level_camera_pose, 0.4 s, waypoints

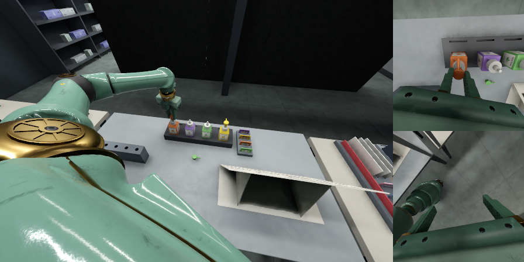R 549 196 -329, 0 100 0, 77 0 -63, 110. L -130 469 516, 0 100 0, 91 0 -41, 24. Base. Head 39 49. Camera 635, 0 75 66, 100 0 0
R637549168500600500577500437110 L467617379500600500591500459024 B500500500 E500500

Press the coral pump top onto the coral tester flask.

L467617379500600500591500459000
